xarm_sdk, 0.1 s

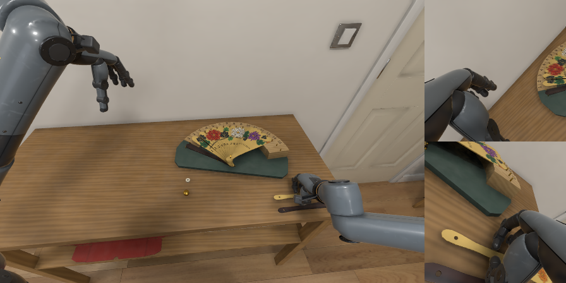R 493 -240 2, 0 0 -100, 100 4 0, 2, tips 18 33 108, 25 58 109, 6 45 63, -14 43 56. L 516 319 345, 0 0 -100, -100 0 0, 96, tips 17 13 122, 29 -106 123, 6 -107 125, -18 -107 121. Base. Head 8 45. Camera 130 12 599, 70 10 -71, 14 -99 0
right.set_servo_cartesian([493.3, -239.6, 2.4, 179.9, 0.1, 92.3])
right.set_gripper_position(21)
right.move_thumb(18.0, 32.8, 107.7)
right.move_index(25.0, 58.3, 109.2)
right.move_middle(5.6, 45.1, 63.2)
right.move_ring(-13.6, 42.9, 56.1)
left.set_servo_cartesian([515.6, 319.1, 345.3, 180.0, 0.0, -90.0])
left.set_gripper_position(850)
left.move_thumb(16.8, 12.6, 122.0)
left.move_index(29.1, -106.0, 123.5)
left.move_middle(5.6, -106.9, 124.6)
left.move_ring(-18.0, -107.0, 121.0)
base.move(0.0, 0.0, 0.0)
head.move(8.3, 45.3)

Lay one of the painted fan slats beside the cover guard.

right.set_gripper_position(36)
right.move_thumb(17.9, 31.4, 107.7)
right.move_index(25.0, 59.3, 109.3)
right.move_middle(5.6, 45.1, 63.1)
right.move_ring(-13.4, 42.5, 56.5)
left.set_servo_cartesian([515.6, 319.0, 345.3, 180.0, 0.0, -90.0])
